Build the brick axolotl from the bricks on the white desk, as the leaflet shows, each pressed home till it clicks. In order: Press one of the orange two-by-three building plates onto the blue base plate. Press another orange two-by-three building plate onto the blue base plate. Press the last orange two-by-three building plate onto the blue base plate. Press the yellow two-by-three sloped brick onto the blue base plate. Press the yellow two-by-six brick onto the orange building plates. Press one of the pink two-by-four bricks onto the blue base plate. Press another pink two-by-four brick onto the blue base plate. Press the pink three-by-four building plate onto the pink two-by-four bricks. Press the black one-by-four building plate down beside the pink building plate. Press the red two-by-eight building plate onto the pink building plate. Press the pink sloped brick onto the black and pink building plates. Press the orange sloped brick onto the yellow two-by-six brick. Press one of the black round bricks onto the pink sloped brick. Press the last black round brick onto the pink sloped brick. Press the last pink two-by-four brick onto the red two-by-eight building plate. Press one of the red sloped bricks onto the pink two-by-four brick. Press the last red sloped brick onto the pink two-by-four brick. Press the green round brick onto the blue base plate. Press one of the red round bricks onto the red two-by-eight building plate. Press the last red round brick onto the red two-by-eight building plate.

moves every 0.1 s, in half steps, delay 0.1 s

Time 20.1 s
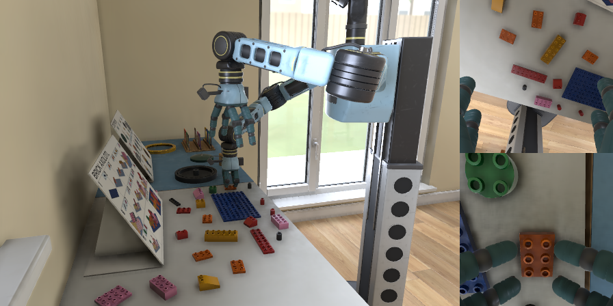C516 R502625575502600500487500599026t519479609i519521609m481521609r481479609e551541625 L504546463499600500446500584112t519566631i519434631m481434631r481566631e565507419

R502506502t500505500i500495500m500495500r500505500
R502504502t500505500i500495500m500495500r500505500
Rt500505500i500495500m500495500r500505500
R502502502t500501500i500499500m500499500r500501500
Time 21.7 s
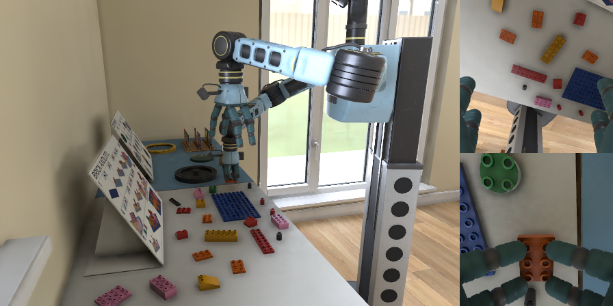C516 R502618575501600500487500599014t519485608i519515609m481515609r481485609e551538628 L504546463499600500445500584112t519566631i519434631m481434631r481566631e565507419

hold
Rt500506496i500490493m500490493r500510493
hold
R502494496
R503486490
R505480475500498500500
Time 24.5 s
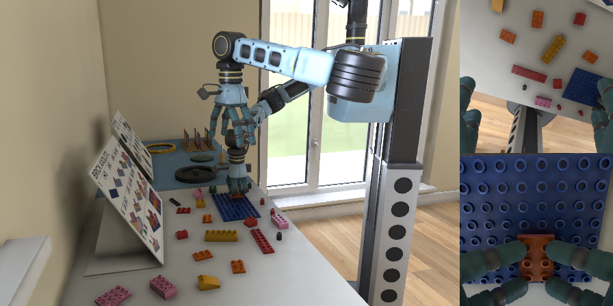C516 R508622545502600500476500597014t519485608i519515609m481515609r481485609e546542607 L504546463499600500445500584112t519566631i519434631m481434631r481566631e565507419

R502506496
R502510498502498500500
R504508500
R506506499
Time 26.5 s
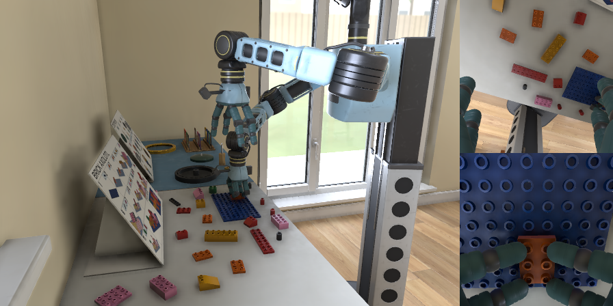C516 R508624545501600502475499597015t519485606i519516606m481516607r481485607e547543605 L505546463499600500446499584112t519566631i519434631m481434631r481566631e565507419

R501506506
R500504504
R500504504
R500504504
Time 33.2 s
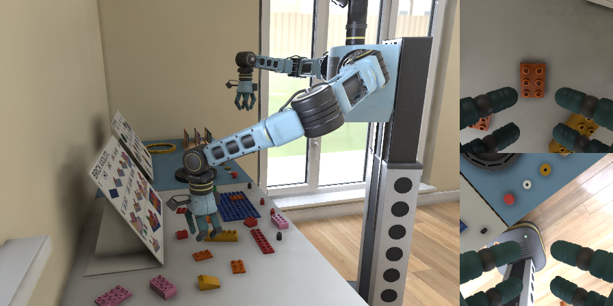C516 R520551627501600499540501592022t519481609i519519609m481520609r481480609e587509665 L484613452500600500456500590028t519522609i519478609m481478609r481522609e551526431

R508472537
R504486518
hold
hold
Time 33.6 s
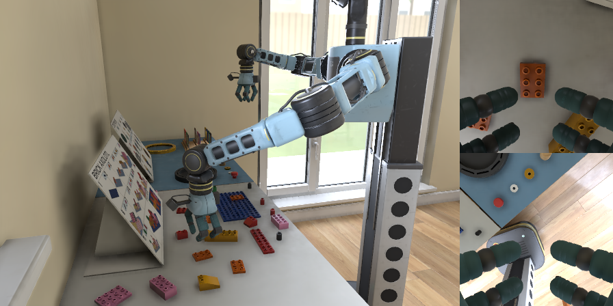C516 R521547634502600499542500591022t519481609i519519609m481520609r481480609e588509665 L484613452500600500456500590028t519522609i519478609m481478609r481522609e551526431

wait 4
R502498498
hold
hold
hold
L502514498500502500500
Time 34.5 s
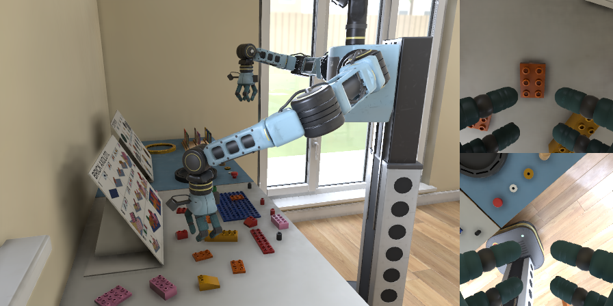C516 R521546633502600499542500591022t519481609i519519609m481520609r481480609e588509665 L484613452500600500456500590028t519522609i519478609m481478609r481522609e551526431

L502530496
L499546492500504500500
L499552490
L499548492
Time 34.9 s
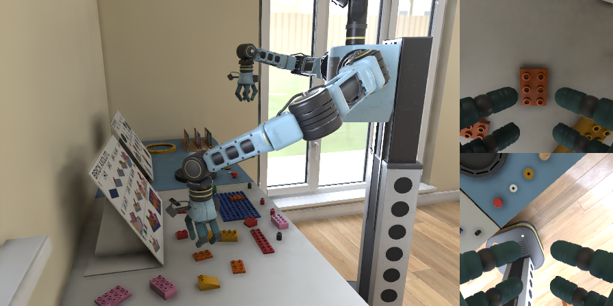C516 R521546633502600499542500591022t519481609i519519609m481520609r481480609e588509665 L484619451500600500458500591028t519522609i519478609m481478609r481522609e550529433

L502540496
L502528500
L502520500t500495500i500505500m500505500r500495500
hold
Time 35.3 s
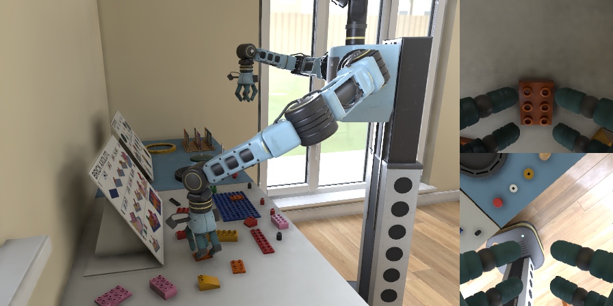C516 R521546633502600499542500591022t519481609i519519609m481520609r481480609e588509665 L484625451500600500458500591026t519521609i519478609m481478609r481522609e549532435

L502506502t500495500i500505500m500505500r500495500
L502504502t500495500i500505500m500505500r500495500
Lt500495500i500505500m500505500r500495500
Lt500499499i500501499m500501499r500499499
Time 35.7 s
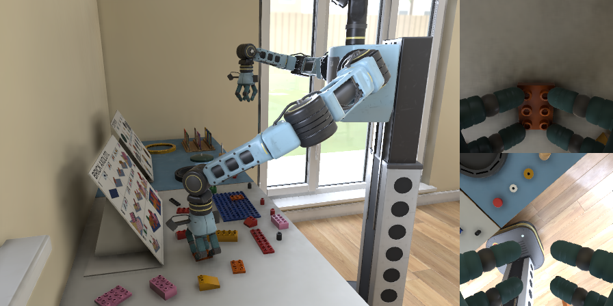C516 R521546633502600499542500591022t519481609i519519609m481520609r481480609e588509665 L484626451500600500458500591016t519515610i519483610m481484610r481516610e548532436

Lt500498498i500505497m500504497r500497497
L502500500
L502494500i500504497
L502486500r500497498
L502478500t500498499i500504498m500504498r500496498
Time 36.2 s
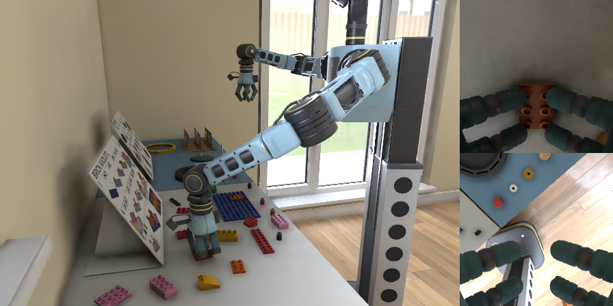C516 R520547633502600499542500591022t519481609i519519609m481520609r481480609e588509665 L484625451500600500458500591014t519515609i519484608m481484608r481515608e549532435

L502470500t500497498i500505497m500505497
L502468500r500495497
L502466500
L502470500t500496497i500507496m500506496r500494496
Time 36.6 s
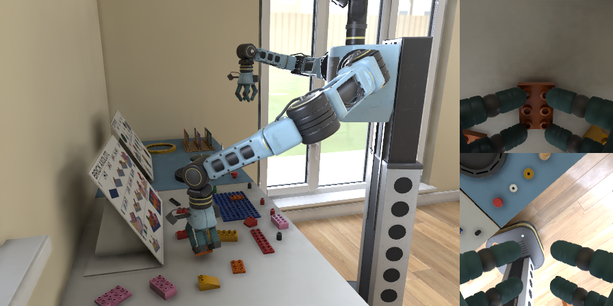C516 R521546633502600499542500591022t519481609i519519609m481520609r481480609e588509665 L484620451500600500458500591014t519515608i519484608m481485608r481515608e550530433

L502478500
Lt500495497i500508495m500508495r500492495
hold
Lt500494496i500509494m500509494r500491494
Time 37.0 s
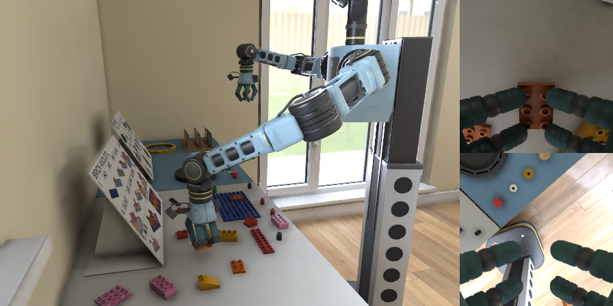C516 R521546633502600499542500591022t519481609i519519609m481520609r481480609e588509665 L484618451500600500458500591014t519515608i519484608m481485608r481515608e550528432

hold
Li500510493m500510493r500490493
L502496504
L503490512
L505486526
L506486540502502500500
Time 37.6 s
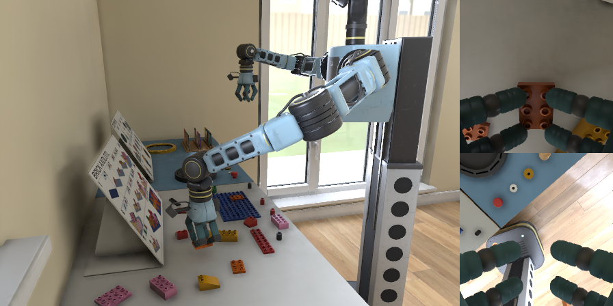C516 R521546633502600499542500591022t519481609i519519609m481520609r481480609e588509665 L484617452500600500458500591014t519515608i519484608m481485608r481515608e550528432

L511488557
L514488573500504500500
L516490587500504500500
L515492597500506500500
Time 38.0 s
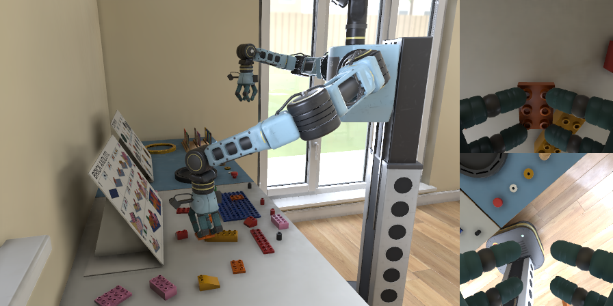C516 R521546633502600499542500591022t519481609i519519609m481520609r481480609e588509665 L486615463500600500460500592014t519515608i519484608m481485608r481515608e549528434

L514494603500506500500
L514496607502508500500e468506538
L514496607502508500500
L516496605502508500500
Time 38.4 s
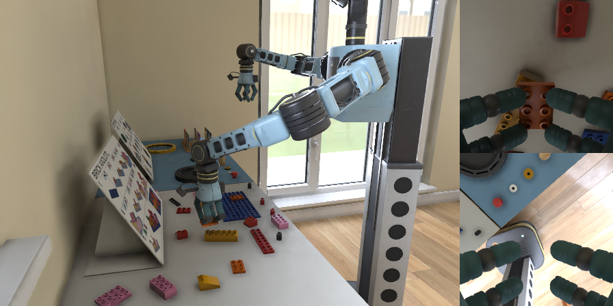C516 R521546633502600500542500591022t519481609i519519609m481520609r481480609e588509665 L487614481500600501463499593014t519515608i519484608m481485608r481515608e544529439

L516496603500508500500
L516494603500508500500
L516494603500508500500
L516494605502508500500
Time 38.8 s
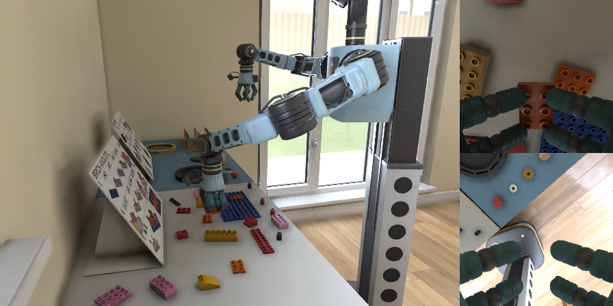C516 R521546633502600500542500591022t519481609i519519609m481520609r481480609e588509665 L489614498500600500468500595014t519515608i519484608m481485608r481515608e539531447

L516494605502508500500
L518492605502508500500
L516492605500508502500
L514492603500508502500
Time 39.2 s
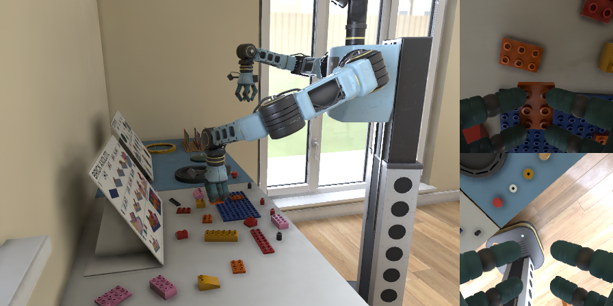C516 R521546634502600500542500591022t519481609i519519609m481520609r481480609e588509665 L492613516500600501472499596014t519515608i519484608m481485608r481515608e535533458

L511496601
L511498595502506500500
L512502587
L515510575
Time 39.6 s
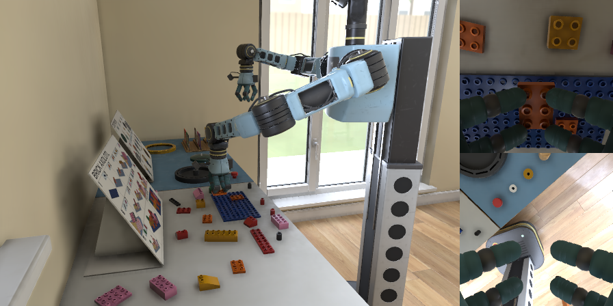C516 R521547634502600499542500591022t519481609i519519609m481520609r481480609e588509665 L493612532500600501475499597014t519515608i519484608m481485608r481515608e532535470

L512518557500502502500
L510524537
L506530519
L505536509
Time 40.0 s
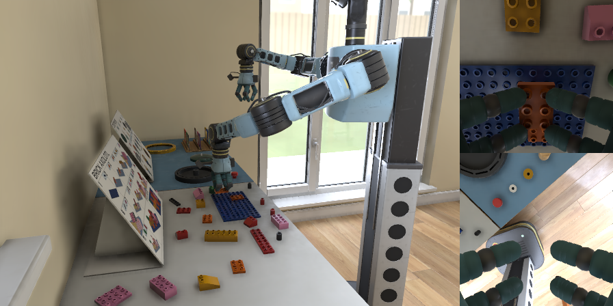C516 R521547634502600499542500591022t519481609i519519609m481520609r481480609e588509665 L494616540500600500476500597014t519515608i519484608m481485608r481515608e532537478

L502536502
L502530500
L502520498
hold
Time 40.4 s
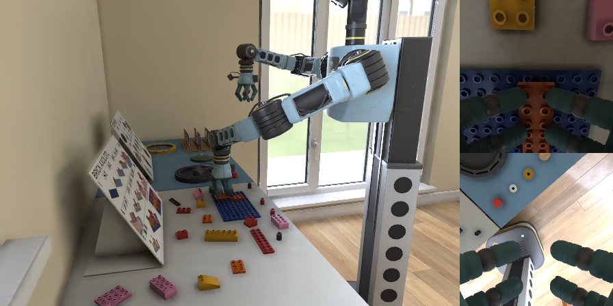C516 R521547634502600499542500591022t519481609i519519609m481520609r481480609e588509665 L494622541500600501476499597014t519515608i519484608m481485608r481515608e533539481

L502504498
hold
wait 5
L502498496
hold
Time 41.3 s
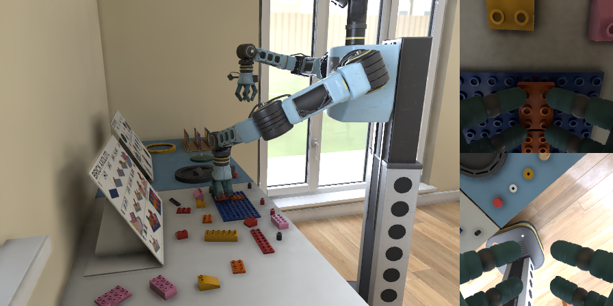C516 R521547634502600499542500591022t519481609i519519609m481520609r481480609e588509665 L494622541500600501476499597014t519515608i519484608m481485608r481515608e533539481

hold
hold
L506500499
L508502501
L510502501498500498500
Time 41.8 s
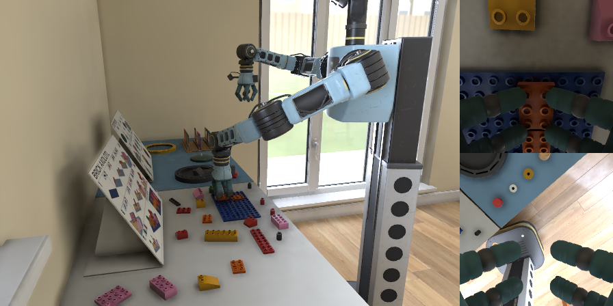C516 R521547634502600499542500591022t519481609i519519609m481520609r481480609e588509665 L495622541500600501476499597014t519515608i519484608m481485608r481515608e533540480

L510502501
L508504501
L506506501
L506504499
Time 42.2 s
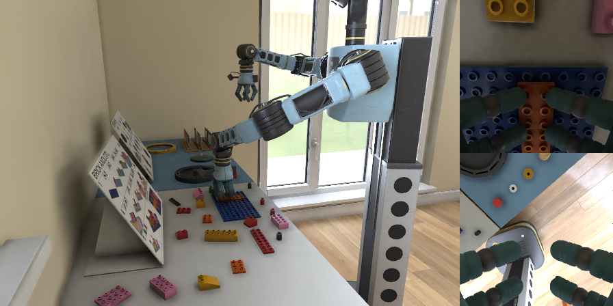C516 R521546634502600499542500591022t519481609i519519609m481520609r481480609e588509665 L496623541500600500476500597014t519515608i519484608m481485608r481515608e533540481

L508504497
L510504497
L508504499
hold
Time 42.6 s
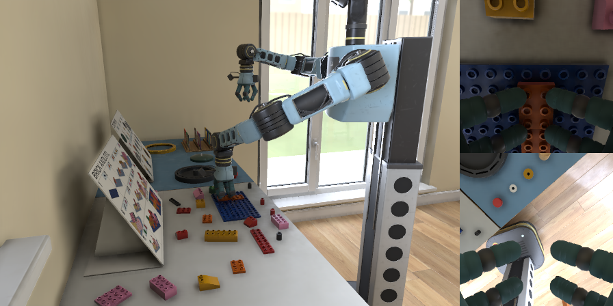C516 R521547634502600499542500591022t519481609i519519609m481520609r481480609e588509665 L497623541500600500476500597014t519515608i519484608m481485608r481515608e533540481

L500502502
L500502500
L498502498
L500506496
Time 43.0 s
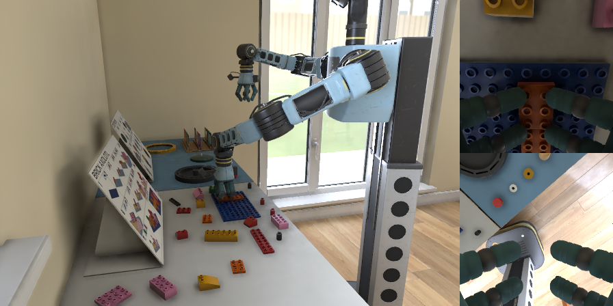C516 R521546634502600499542500591022t519481609i519519609m481520609r481480609e588509665 L497623542500600500476500597014t519515608i519484608m481485608r481515608e533540481

L502512498
L502518498
L502522498
L502526496
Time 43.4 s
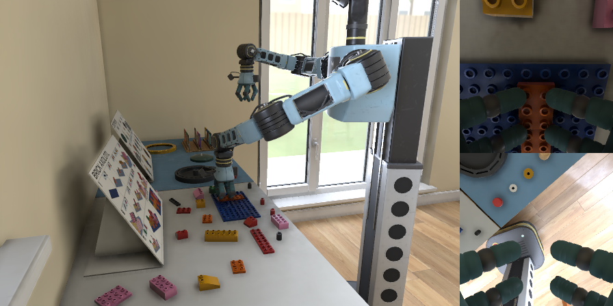C516 R521546634502600499542500591022t519481609i519519609m481520609r481480609e588509665 L497624542500600500476500597014t519515608i519484608m481484608r481515608e534541482

L502526496
L502528496
L502524496
L504514496
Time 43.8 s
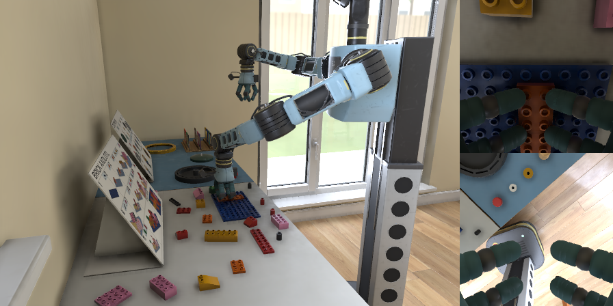C516 R521546634502600499542500591022t519481609i519519609m481520609r481480609e588509665 L497625542500600500476500597015t519515607i519484607m481484607r481515607e534541483

L504504498
L504500498
L502496498
hold
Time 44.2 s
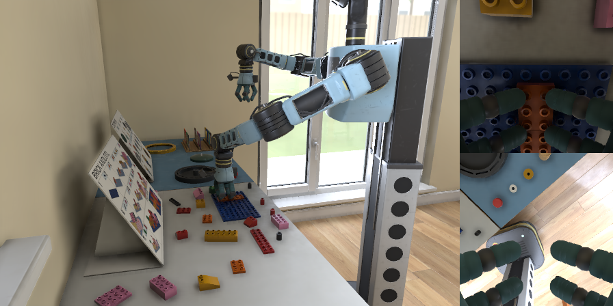C516 R520547634502600499542500591022t519481609i519519609m481520609r481480609e588509665 L497624542500600500476500597014t519515607i519484607m481484608r481515607e533541482

L502496498
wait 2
Lt500495497i500508495m500508495r500492495
Lt500498499i500503498m500503498r500497498
L502494498t500501500i500499500m500499500r500501500
L502488498t500503500i500497500m500497500r500503500
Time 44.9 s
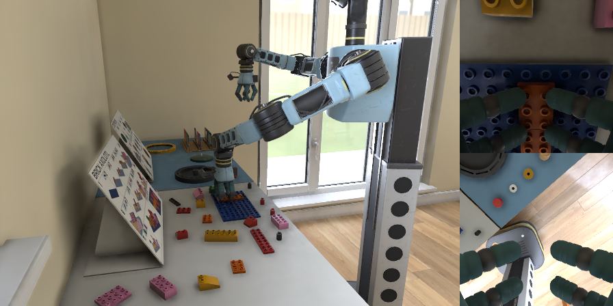C516 R521546634502600499542500591022t519481609i519519609m481520609r481480609e588509665 L497624542500600500476500597015t519515608i519484608m481484608r481515608e533540481

L502476498
L504464498t500505500i500495500m500495500r500505500
L505454489t500504501i500496501m500496501r500505501
L505448473502496500500t500504501
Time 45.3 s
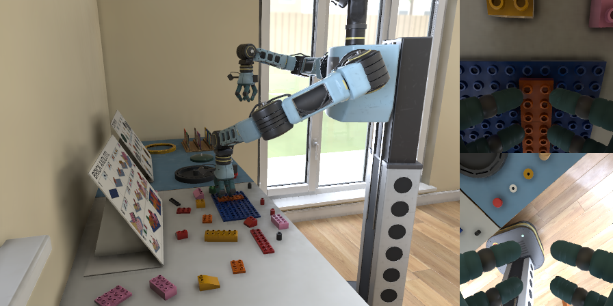C516 R521546634502600499542500591022t519481609i519519609m481520609r481480609e588509665 L497620542500600500476500597022t519519608i519480608m481481608r481519608e532538479

L506450443500486500500t500502501
L508460411500474500500m500499500
L512470378500460500500
L516480357500448498500
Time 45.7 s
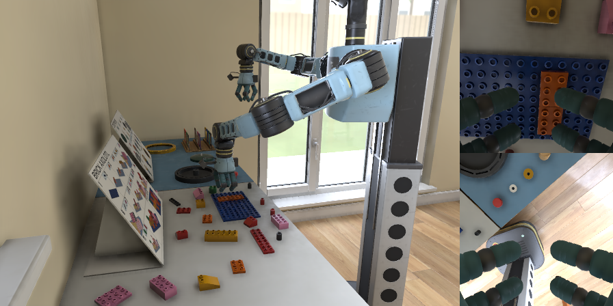C516 R521547634502600499542500591022t519481609i519519609m481520609r481480609e588509665 L498612532499600500468500595027t519522609i519479609m481479609r481522609e533534465

L519488345500436498500
L518494341500430498500
L516496339500424498500
L516498339500420498500
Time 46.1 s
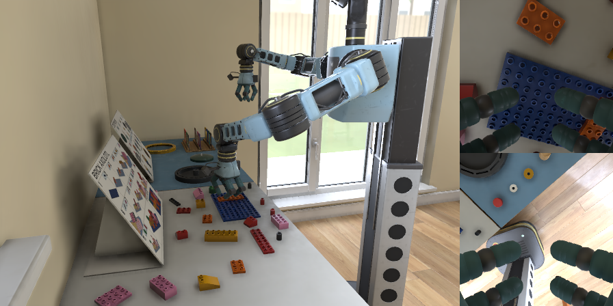C516 R521546634502600499542500591022t519481609i519519609m481520609r481480609e588509665 L501610507499600501437499577027t519522609i519479609m481478609r481522609e542531443

L516496339500418498500
L514492341500418498500e573466415
L516492343498420498500e572462425
L515492347498422498500e571460436
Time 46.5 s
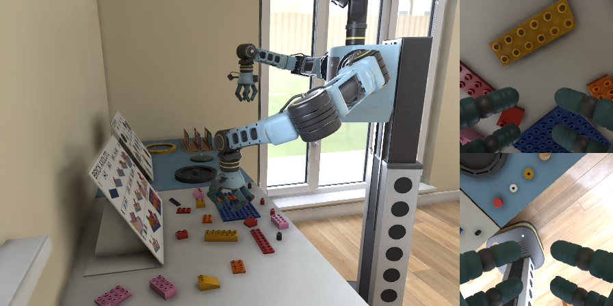C516 R521546633502600499542500591022t519481609i519519609m481520609r481480609e588509665 L503609481500600501409499540027t519522609i519479609m481478609r481522609e555526428

L515494347498428500500
L515496347500436500500
L516502357500446500500
L516510373500458498500
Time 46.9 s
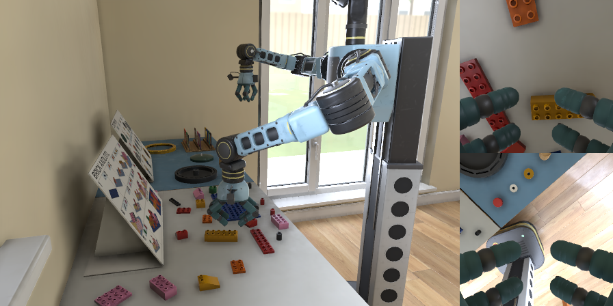C516 R521546633502600499542500591022t519481609i519519609m481520609r481480609e588509665 L506609456499600501400499501027t519522609i519479609m481478609r481522609e566520419

L513520406498472498500
L509526435498484500500
L504522465
hold
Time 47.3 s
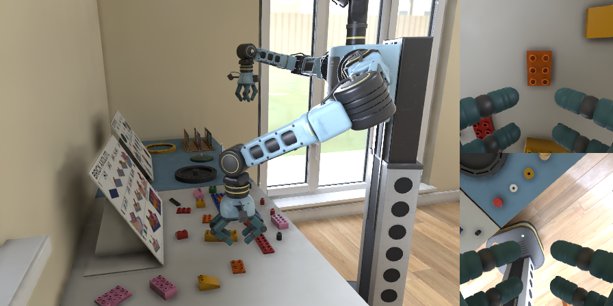C516 R521546633502600499542500591022t519481609i519519609m481520609r481480609e588509665 L508612440500600501401500484027t519522609i519479609m481478609r481522609e570519418

L504504496
hold
hold
hold
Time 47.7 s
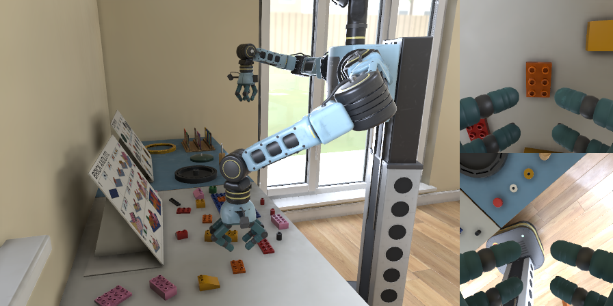C516 R521546633502600499542500591022t519481609i519519609m481520609r481480609e588509665 L508613439500600500401500484027t519522609i519479609m481478609r481522609e570519418

hold
hold
L500498504
hold
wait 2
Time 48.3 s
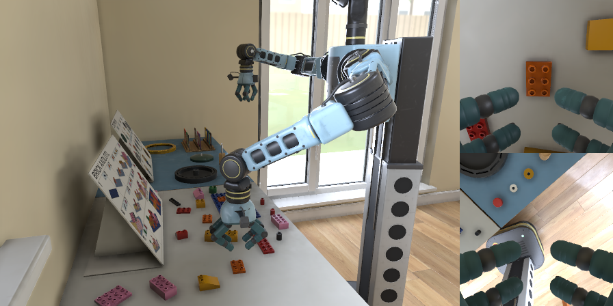C516 R521546633502600499542500591022t519481609i519519609m481520609r481480609e588509665 L508613440500600500401500484027t519522609i519479609m481478609r481522609e570520418

hold
L502514498
L499530494500502500500
L499544490
L499550490500502500500
